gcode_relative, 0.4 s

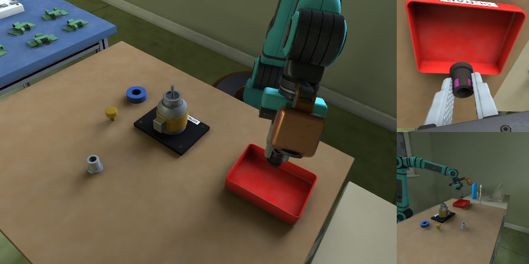R 703 276 116, 32 13 -94, -39 92 0, 24. Camera 1126 356 563, -59 -38 -72, -60 80 7

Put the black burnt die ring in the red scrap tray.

G91 G1 X0.1 Y4.9 Z-16.6 A0.1 B-0.2 C0.3 S0.4
